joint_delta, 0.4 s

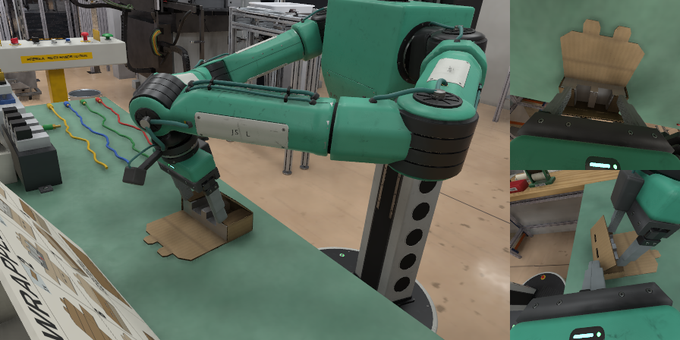R joints 68 4 -69 69 108 -67 119, 585 205 64, -32 75 -58, 92 40 0, 0. L joints 83 45 -84 81 103 -101 61, 612 284 48, -33 -14 -94, 39 -92 0, 89. Torso joints 580. Camera 759 894 416, -34 -84 -43, -93 35 5

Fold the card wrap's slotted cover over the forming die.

R498496496490496499497500 L497500499499499502499499
